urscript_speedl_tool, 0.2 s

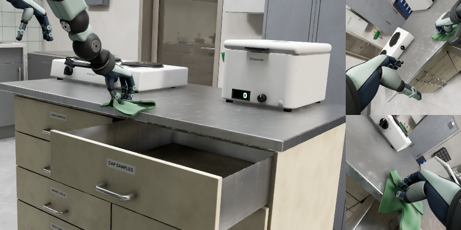R -137 208 1212, 14 97 18, 60 -22 77, 10, tips 13 30 104, 18 52 105, 3 53 105, -10 49 103. L -382 50 1246, 0 100 0, -61 0 -79, 81, tips 13 10 103, 18 -89 104, 3 -89 105, -11 -90 102. Camera 388, 1 20 98, 100 -5 0

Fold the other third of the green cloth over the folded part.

speedl(in_tool([0.000, 0.021, 0.003, 0.00, 0.00, 0.00]), a=5) # right
rq_move(199) # right
set_thumb([-0.003, -0.018, 0.003]) # right
set_index([-0.001, 0.006, 0.002]) # right
set_middle([0.000, 0.008, 0.002]) # right
set_ring([0.000, 0.019, 0.000]) # right
speedl(in_tool([0.000, 0.000, 0.000, 0.00, 0.00, 0.00]), a=5) # left
rq_move(0) # left
set_thumb([0.000, 0.000, 0.000]) # left
set_index([0.000, 0.000, 0.000]) # left
set_middle([0.000, 0.000, 0.000]) # left
set_ring([0.000, 0.000, 0.000]) # left
